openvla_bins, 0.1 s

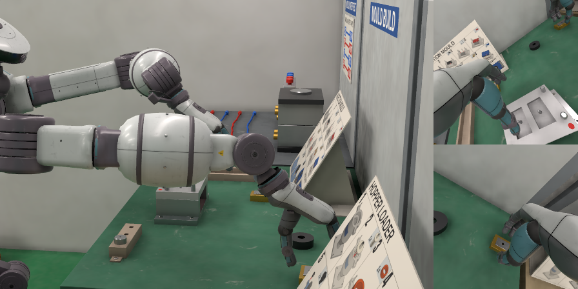R 188 232 1234, 1 97 25, 98 4 -22, 52, tips 21 22 153, 33 94 155, 9 94 155. L -33 47 1626, 0 97 26, -99 -3 14, 118, tips 21 11 152, 34 -127 155, 9 -127 155. Camera 1381, -1 -97 -25

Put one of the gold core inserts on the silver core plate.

128 128 128 128 128 128 111 128 130 128 128 128 128 128 128 128 146 125 134 128 128 128 250 128 128 128 128 128 128 128 128 128
